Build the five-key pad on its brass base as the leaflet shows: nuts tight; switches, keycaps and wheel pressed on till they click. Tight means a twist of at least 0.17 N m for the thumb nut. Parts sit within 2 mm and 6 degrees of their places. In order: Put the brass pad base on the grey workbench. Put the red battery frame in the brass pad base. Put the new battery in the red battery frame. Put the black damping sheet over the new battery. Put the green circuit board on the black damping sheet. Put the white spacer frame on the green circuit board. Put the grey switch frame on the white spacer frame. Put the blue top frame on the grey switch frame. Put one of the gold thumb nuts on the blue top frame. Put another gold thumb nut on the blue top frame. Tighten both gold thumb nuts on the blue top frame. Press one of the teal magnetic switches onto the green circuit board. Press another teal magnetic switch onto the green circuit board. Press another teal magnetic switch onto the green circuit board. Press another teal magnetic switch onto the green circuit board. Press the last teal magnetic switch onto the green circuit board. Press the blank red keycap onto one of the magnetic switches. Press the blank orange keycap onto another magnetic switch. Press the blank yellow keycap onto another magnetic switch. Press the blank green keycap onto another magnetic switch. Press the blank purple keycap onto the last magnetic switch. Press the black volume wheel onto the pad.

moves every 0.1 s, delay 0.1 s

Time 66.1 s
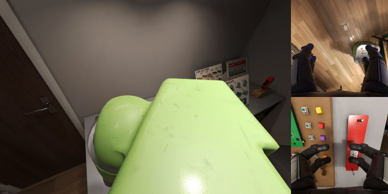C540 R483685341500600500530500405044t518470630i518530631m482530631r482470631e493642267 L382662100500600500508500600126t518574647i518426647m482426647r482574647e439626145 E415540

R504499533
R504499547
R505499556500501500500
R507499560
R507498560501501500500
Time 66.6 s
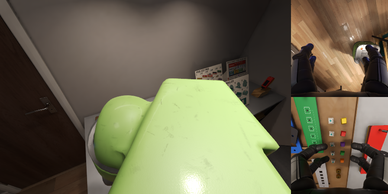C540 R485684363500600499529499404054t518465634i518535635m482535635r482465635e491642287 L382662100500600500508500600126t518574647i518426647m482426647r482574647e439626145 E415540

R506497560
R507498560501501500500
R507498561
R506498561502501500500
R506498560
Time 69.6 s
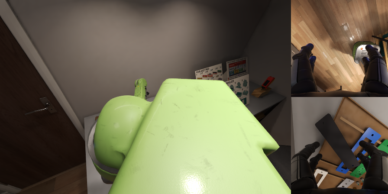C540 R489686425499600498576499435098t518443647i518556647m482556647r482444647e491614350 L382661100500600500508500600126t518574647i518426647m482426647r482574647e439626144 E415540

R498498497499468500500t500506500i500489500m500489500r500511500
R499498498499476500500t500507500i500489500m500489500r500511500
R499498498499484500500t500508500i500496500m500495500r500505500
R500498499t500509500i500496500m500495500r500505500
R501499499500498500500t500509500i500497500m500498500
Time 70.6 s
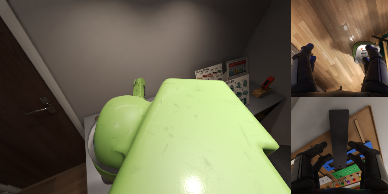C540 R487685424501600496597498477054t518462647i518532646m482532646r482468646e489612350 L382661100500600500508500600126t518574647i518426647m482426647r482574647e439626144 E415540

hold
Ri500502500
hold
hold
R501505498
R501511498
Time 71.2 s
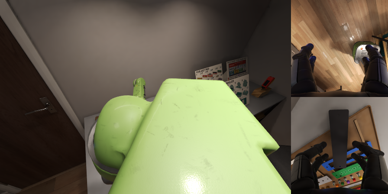C540 R488685424501600496597498476064t518460646i518540646m482540646r482461646e489612350 L382661100500600500508500600126t518574647i518426647m482426647r482574647e439626144 E415540

R501512498
R501511499500501500500
R501514499
R501517499
R500514499
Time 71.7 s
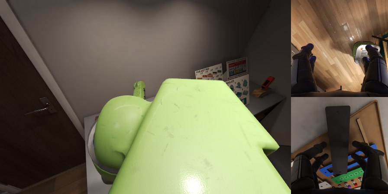C540 R488693423501600495597498476064t518460646i518540646m482540646r482461646e489613351 L382661100500600500508500600126t518574647i518426647m482426647r482574647e439626144 E415540

R501509499
R501504499
R501501499
hold
hold
Rt500505500i500495500m500495500r500505500
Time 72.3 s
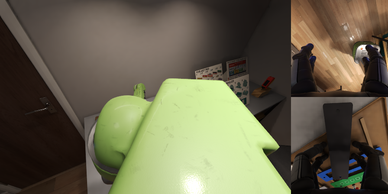C540 R488697423501600495597498476064t518460646i518540646m482540646r482461646e489613352 L382661100500600500508500600126t518574647i518426647m482426647r482574647e439626144 E415540

hold
Rt500505500i500495500r500505500
Rt500505500i500495500m500495500r500505500
Rt500505500i500495500m500495500r500505500
Rt500501500i500499500m500499500r500501500
Rt500505499i500492499m500492499r500508499
Rt500510498i500484497m500485497r500515497
Rt500514497i500480496m500480496r500520496
Rt500513497
hold
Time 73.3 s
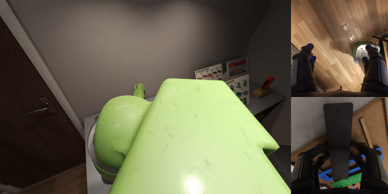C540 R488697423501600495597498476051t518467646i518534646m482534646r482467647e489613352 L382661100500600500508500600126t518574647i518426647m482426647r482574647e439626144 E415540

hold
R501498499
R501496500
R501493500
R500491499
R500492498
R501493499
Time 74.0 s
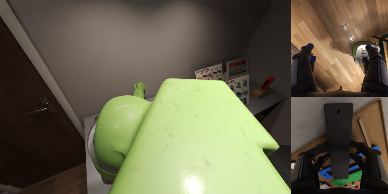C540 R487694423501600495597498476051t518467646i518534646m482534646r482467647e489613351 L382661100500600500508500600126t518574647i518426647m482426647r482574647e439626144 E415540

R501495500
R501497499
hold
hold
R500491491500503500500
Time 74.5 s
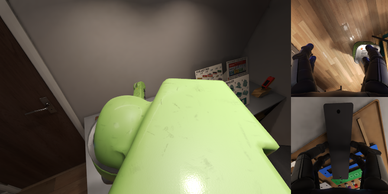C540 R488693423501600495597498476051t518467646i518534646m482534646r482467647e489613351 L382661100500600500508500600126t518574647i518426647m482426647r482574647e439626144 E415540

R500484481501506500500
R499487465501511500500
R498492451500517500500
R497495443500520500500
R497495441500521500500
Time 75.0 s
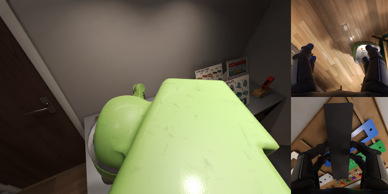C540 R487687407500600498590499457051t518467646i518534646m482534646r482467647e489626334 L382661100500600500508500600126t518574647i518426647m482426647r482574647e439626144 E415540

R497496440500521500500
R497497440500521500500e500522444
R497498439500521500500
R497497440499521500500
R497497440499521500500
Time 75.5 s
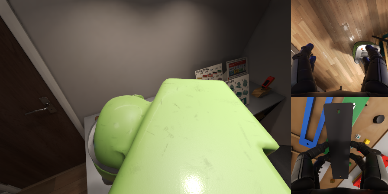C540 R485685375500600501567501425051t518467646i518534646m482534646r482467647e490639303 L382661100500600500508500600126t518574647i518426647m482426647r482574647e439626144 E415540

R497497441499521500500
R497497444499520500500
R498498450499518499500
R498499461499514499500
R499500474499510500500
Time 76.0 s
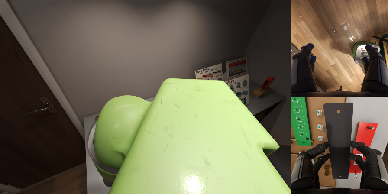C540 R483683346501600503536502407051t518467646i518534646m482534646r482467647e492642274 L382661100500600500508500600126t518574647i518426647m482426647r482574647e439626145 E415540

R500501487
R501501496499502500500
hold
R501500500499500500500
hold
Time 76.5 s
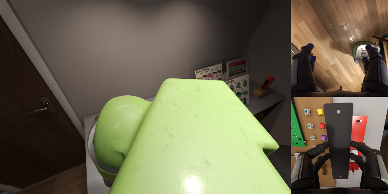C540 R483683341502600502530502404051t518467646i518534646m482534646r482467647e493642266 L382661100500600500508500600126t518574647i518426647m482426647r482574647e439626145 E415540

hold
hold
hold
R501501502
R501502502
hold
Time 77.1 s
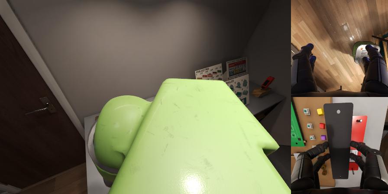C540 R483683341502600502530501405051t518467646i518534646m482534646r482467647e493642267 L382661100500600500508500600126t518574647i518426647m482426647r482574647e439626145 E415540

hold
hold
R501501491
R501503481
R501504474
R501504472
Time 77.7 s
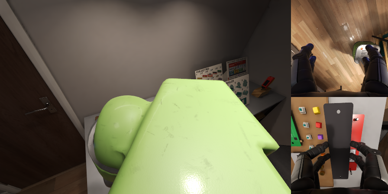C540 R483684337502600502530501405051t518467646i518534646m482534646r482467647e494642262 L382661100500600500508500600126t518574647i518426647m482426647r482574647e439626145 E415540

R501505478
R501507487
R501505495
R501502499
hold
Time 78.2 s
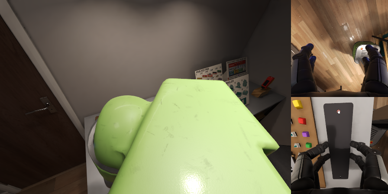C540 R483686327502600502530502405051t518467646i518534646m482534646r482467647e496642253 L382661100500600500508500600126t518574647i518426647m482426647r482574647e439626145 E415540

hold
R502501500
R502503500500501501500
R501505501
R501506502
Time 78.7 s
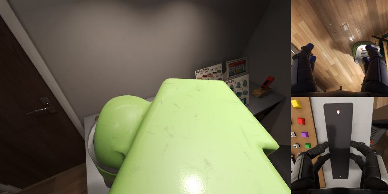C540 R483687327501600502529501404051t518467646i518534646m482534646r482467647e496642252 L382661100500600500508500600126t518574647i518426647m482426647r482574647e439626145 E415540

hold
hold
R501500500
hold
R501501501
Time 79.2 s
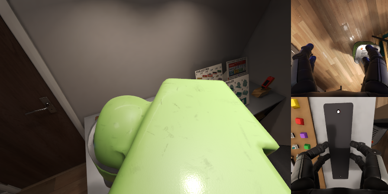C540 R483689327501600502529502404051t518467646i518534646m482534646r482467647e496643252 L382661100500600500508500600126t518574647i518426647m482426647r482574647e439626145 E415540

R501508501
R501514501
R501513501
R501509501
R501505500
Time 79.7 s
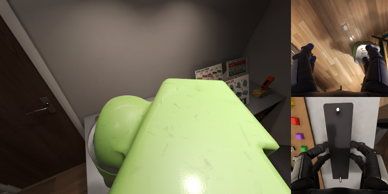C540 R483693327501600502529501404051t518467646i518534646m482534646r482467647e496644251 L382661100500600500508500600126t518574647i518426647m482426647r482574647e439626145 E415540

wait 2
Rt500506499i500490498m500491498r500509498
Rt500501500i500499500m500499500r500501500
Rt500499500i500501500m500501500r500499500
R501501501t500499500i500502500m500502500r500499500
Rt500498500i500502500m500502500r500498500
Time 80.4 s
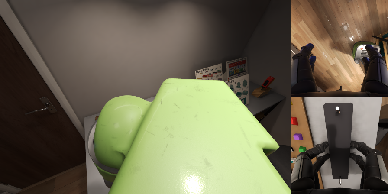C540 R483694327501600502529502404054t518465647i518535647m482535646r482465647e496644251 L382661100500600500508500600126t518574647i518426647m482426647r482574647e439626145 E415540

Rt500498500i500503500m500503500r500498500
Rt500497500i500503500m500503500r500497500
Ri500502500m500502500r500497500
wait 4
R501494502
R502482504
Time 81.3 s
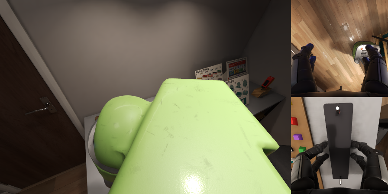C540 R483694327501600502529502404060t518462647i518538647m482538646r482462647e496645251 L382661100500600500508500600126t518574647i518426647m482426647r482574647e439626145 E415540

R505478514499500500500
R510482532
R514487548499501500500
R517491555
R518494556500501500500
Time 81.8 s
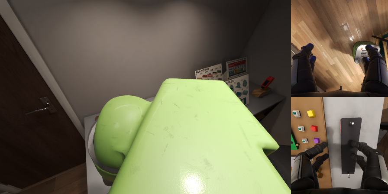C540 R487685340501600501528501404060t518462647i518538647m482538646r482462647e492643266 L382662101500600500508500600126t518574647i518426647m482426647r482574647e439626145 E415540

R518494557500501500500
R518494557500501500500
R517494556
R516494553501501501500
R515495549
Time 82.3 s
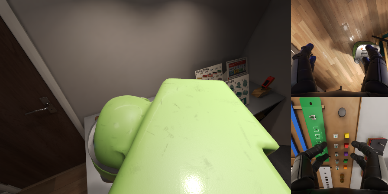C540 R496682369500600499527499404060t518462647i518538647m482538646r482462647e492640296 L382661100500600500508500600126t518574647i518426647m482426647r482574647e439626145 E415540

R512500539501501500500
R508507525
R504509512
R501506503
hold
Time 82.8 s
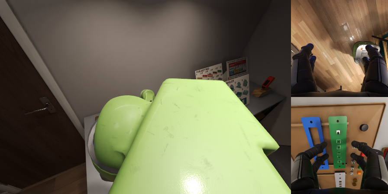C540 R501683387500600498526499403060t518462647i518538647m482538646r482462647e494637313 L382661100500600500508500600126t518574647i518426647m482426647r482574647e439626144 E415540

R501500499
R501500500500500500500
hold
hold
R498507499t500502500i500497500m500497500r500503500
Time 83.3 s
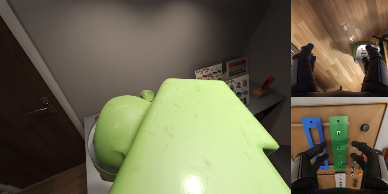C540 R501684387500600499526499403060t518462647i518538647m482538646r482462647e494638313 L382661100500600500508500600126t518574647i518426647m482426647r482574647e439626144 E415540

R495514498t500507499i500490499m500490499r500510499
R495515498t500503500i500496500m500496500r500504500
R496513499501500500500t500499500i500501500m500501500r500499500
R499515499
R501518499
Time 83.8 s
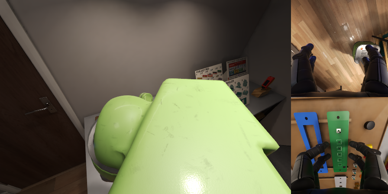C540 R499690387500600499526500403052t518466646i518533646m482533646r482467646e494641312 L382661100500600500508500600126t518574647i518426647m482426647r482574647e439626144 E415540

R501515500
R501511500
hold
R501501500
hold
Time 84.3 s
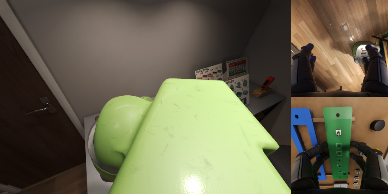C540 R499697387500600500526500403057t518463646i518536646m482536646r482464646e493643311 L382661100500600500508500600126t518574647i518426647m482426647r482574647e439626144 E415540

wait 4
R501499499
hold
hold
hold
Rt500505500i500495500m500495500r500505500
hold
Rt500505500r500505500
Rt500502500
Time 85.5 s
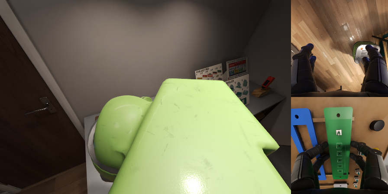C540 R499697386500600500526500403053t518466647i518535647m482535647r482466647e494643310 L382661100500600500508500600126t518574647i518426647m482426647r482574647e439626144 E415540

Rt500507499i500489498m500489498r500511498
Rt500512497i500481496m500482496r500518496
Rt500513496i500480495m500480495r500519495
Rt500513497m500481496
R501498500
R501495500
R501493500r500518496
R501492500
R500492500
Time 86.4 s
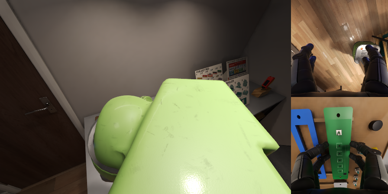C540 R499695386500600500526500403051t518467646i518533646m482533646r482467646e494643311 L382661100500600500508500600126t518574647i518426647m482426647r482574647e439626144 E415540

R500494499
hold
hold
hold
R499489493
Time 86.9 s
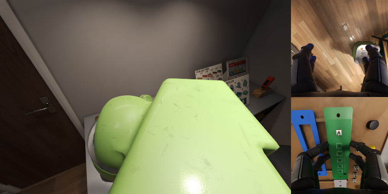C540 R499693386500600500526500403051t518467646i518533646m482533646r482467646e494642311 L382661100500600500508500600126t518574647i518426647m482426647r482574647e439626144 E415540

R495479483500499500500
R489482466
R484489450
R481493441499499501500
R480494439499498501500
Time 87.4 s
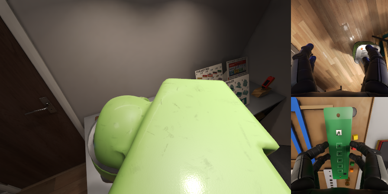C540 R493685369500600501526501404051t518467646i518533646m482533646r482467646e492642298 L382661100500600500508500600126t518574647i518426647m482426647r482574647e439626144 E415540

R481495442
R483496448498499500500
R487498460498499500500
R491498473
R495499486
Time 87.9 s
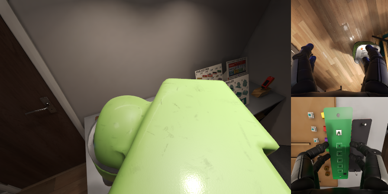C540 R484683343500600501529501404051t518467646i518533646m482533646r482467646e492642271 L382661100500600500508500600126t518574647i518426647m482426647r482574647e439626145 E415540

hold
R501501500
hold
R501500499
R502501491
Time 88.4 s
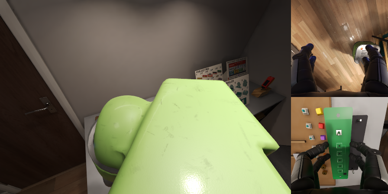C540 R483683340500600500529500404051t518467646i518533646m482533646r482467646e492642268 L382661100500600500508500600126t518574647i518426647m482426647r482574647e439626145 E415540

R503503482
R504504475500500501500
R505505473
R504506478
R503507486
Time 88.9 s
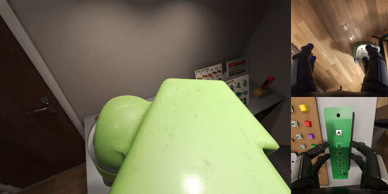C540 R485685329499600500529501404051t518467646i518533646m482533646r482467646e493642257 L382661100500600500508500600126t518574647i518426647m482426647r482574647e439626145 E415540

R502505495
hold
R501501501
hold
hold
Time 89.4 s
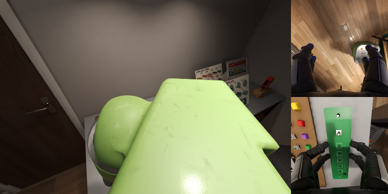C540 R485686327499600500529500404051t518467646i518533646m482533646r482467646e494642253 L382661100500600500508500600126t518574647i518426647m482426647r482574647e439626145 E415540

R501501501
R501503501
R500505501
R501506501
R501504501
hold
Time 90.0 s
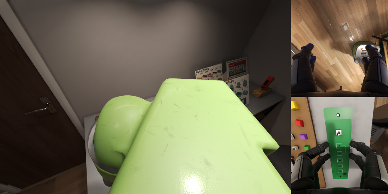C540 R485688327499600500529500404051t518467646i518533646m482533646r482467646e494643253 L382661100500600500508500600126t518574647i518426647m482426647r482574647e439626145 E415540

hold
R501507500
R501513500
R501512501
R501508501
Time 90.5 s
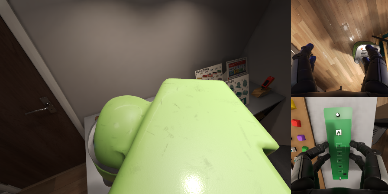C540 R485691327499600500529500404051t518466646i518533646m482533646r482467646e494644252 L382661100500600500508500600126t518574647i518426647m482426647r482574647e439626145 E415540

hold
R501501500
hold
hold
Rt500509498i500486497m500486497r500514497
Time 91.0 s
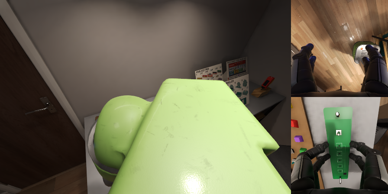C540 R485693327499600500529500404051t518466646i518533646m482533646r482466646e494644252 L382661100500600500508500600126t518574647i518426647m482426647r482574647e439626145 E415540

Rt500503499i500495499m500495499r500505499
Rt500499500i500501500m500501500r500499500
R501501501t500499500i500501500m500501500r500499500
Rt500498500i500502500m500502500r500499500
Rt500498500i500502500m500502500r500498500
Rt500497500i500503500m500503500r500497500
Rt500498500
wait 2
R501498501
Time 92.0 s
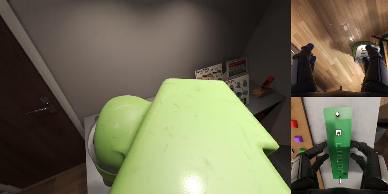C540 R485694327499600500529500404060t518462646i518537646m482538646r482462646e494644252 L382661100500600500508500600126t518574647i518426647m482426647r482574647e439626145 E415540

R501488501
R500477501
R496472507
R491473516
R482483532
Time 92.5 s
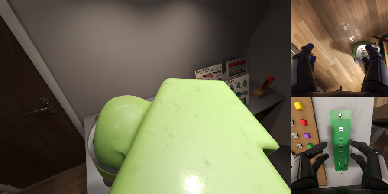C540 R483684329499600500529500404060t518462646i518538646m482538646r482462646e494642255 L382661100500600500508500600126t518574647i518426647m482426647r482574647e439626145 E415540

R472493546e496499551
R468498552500501500500
R467500553
R467500553
R467499552e481493553 Le500501500
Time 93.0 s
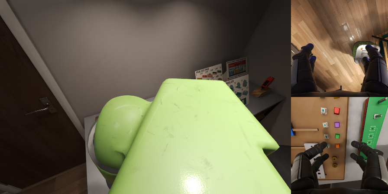C540 R467681353500600499528499404060t518462646i518538646m482538646r482462646e490642281 L382662100500600500508500600126t518574647i518426647m482426647r482574647e439626145 E415540

R467499552
R467499552501501501500
R468499553
R467499553502501501500
R467499553
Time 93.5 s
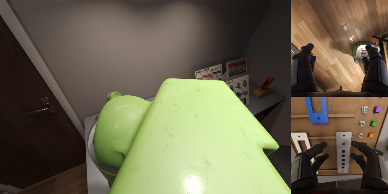C540 R449682381500600498527498404060t518462646i518538646m482538646r482462646e478637310 L382662100500600500508500600126t518574647i518426647m482426647r482574647e439627144 E415540

R468499551
R470499548
R473500543502501501500
R481505531
R490510517
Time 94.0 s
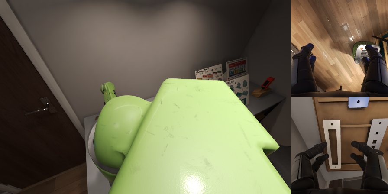C540 R433682406501600498526498404060t518462646i518538646m482538646r482462646e465623335 L382662100500600500508500600126t518574647i518426647m482426647r482574647e439627144 E415540

R496508507
hold
hold
hold
R498507499
